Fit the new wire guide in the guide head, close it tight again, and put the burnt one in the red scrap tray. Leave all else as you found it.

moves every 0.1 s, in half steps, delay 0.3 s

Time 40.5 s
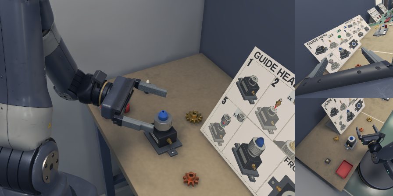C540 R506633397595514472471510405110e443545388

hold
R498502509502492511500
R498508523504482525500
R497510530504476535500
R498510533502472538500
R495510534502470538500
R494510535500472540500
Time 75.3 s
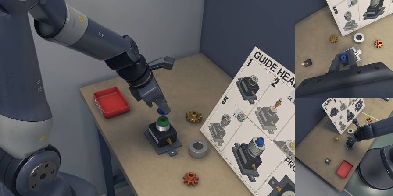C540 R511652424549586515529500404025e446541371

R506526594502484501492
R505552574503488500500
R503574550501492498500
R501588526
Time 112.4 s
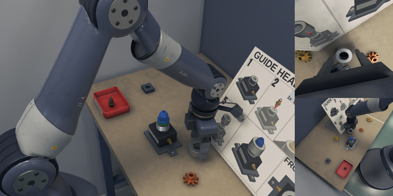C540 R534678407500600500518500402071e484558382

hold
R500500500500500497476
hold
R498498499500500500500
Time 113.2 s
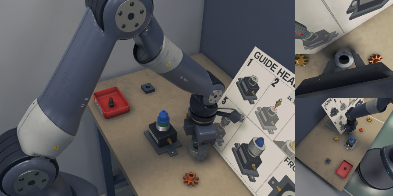C540 R534682407500600500518500402050e486560383

R500460500
R500432500
R499410502
R493398502500498500500
R484396508500494500500
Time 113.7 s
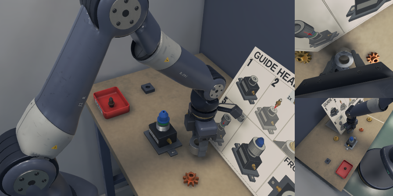C540 R534676407500600500518500402050e484558382

R463414520499490502500
R435438534499482502500
R418466544502478501500
R411486546502476501500
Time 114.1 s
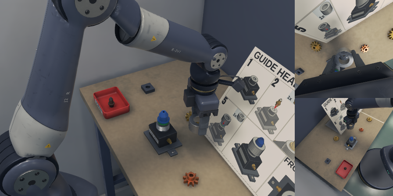C540 R532655409501600500521500402050e472550377

R426504537500480500500
R448518526500486500500
R475520514
R491510506502498501500
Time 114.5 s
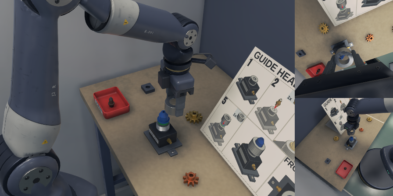C540 R516649417501600500534500406050e460545375

hold
hold
R500516497
R500532497499500502500
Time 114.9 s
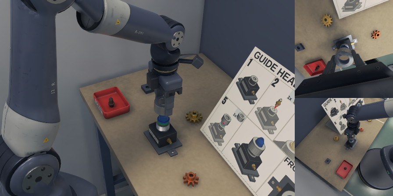C540 R509652421501600500540500408050e458545377

R501540498
R501540498
R500534500
R498524499
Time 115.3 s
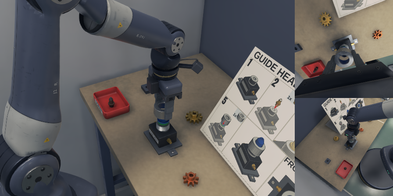C540 R509656421500600500540500409050e459546378

R498522499
R500520500501508498500
R500510500500546500500
R500502500500586500500
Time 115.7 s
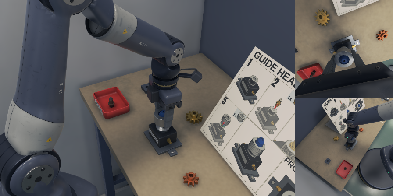C540 R509663421500600500541500409050e463548381

R500502500500606500500
R500502500499612502500
R500502500499612502500
R500502500499612502500
